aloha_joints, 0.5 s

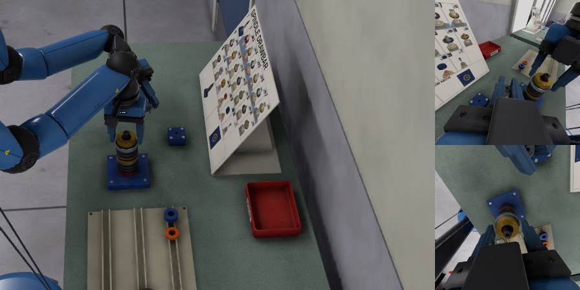R joints -45 29 71 0 -99 -34, 451 160 1002, 0 0 -100, 98 -19 0, 59. L joints 34 10 76 70 -95 -97, 518 259 1019, 43 -83 -34, -89 -46 0, 14. Torso joints 845. Base. Camera 451 -1014 2175, 14 69 -71, 99 -13 6
[0.593, 0.168, 1.322, 1.216, -1.650, -1.686, 0.15, -0.791, 0.502, 1.237, 0.000, -1.734, -0.590, 0.63, 0.845, 0.000, 0.000, 0.000]

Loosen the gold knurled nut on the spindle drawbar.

[0.593, 0.168, 1.322, 1.216, -1.650, -1.685, 0.00, -0.795, 0.506, 1.228, -0.005, -1.733, 0.456, 0.63, 0.845, 0.000, 0.000, 0.000]
